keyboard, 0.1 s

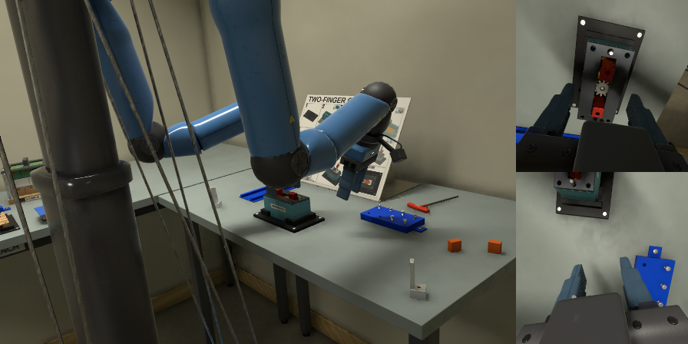R 180 340 981, -28 94 19, 60 2 80, 48. L 31 350 1086, 0 100 0, -80 0 -60, 72. Base. Camera 1238, -3 27 96, 99 10 0

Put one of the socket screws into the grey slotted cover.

R> d13 f5 s1 k2 e3 l2 x11 L> a10 r4 w6 k1 q1 l1
